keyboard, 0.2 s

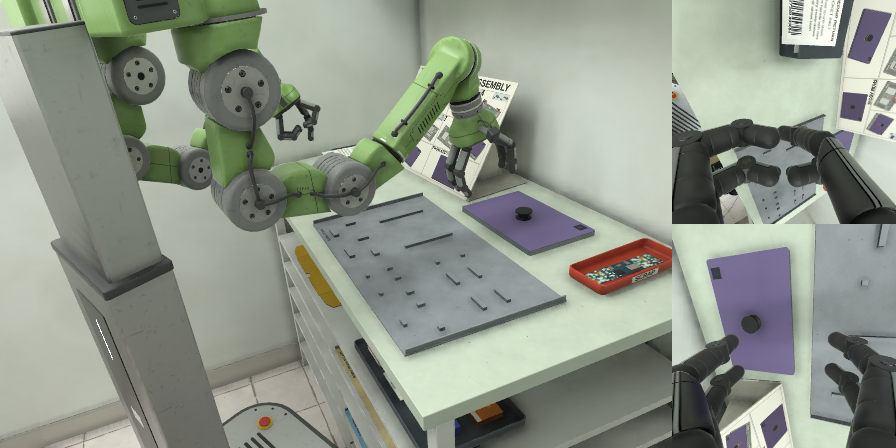R 261 408 955, 25 96 8, -92 26 -28, 90, tips 19 -53 147, 18 53 147, -18 53 147, -18 -53 146. L -114 362 1244, 49 87 -1, 86 -48 19, 0, tips 0 0 147, 18 -11 108, -18 -11 108, -18 11 109. Base. Camera 540, -6 45 89, 99 12 0

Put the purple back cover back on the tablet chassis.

R> a35 r13 s11 i2 l4
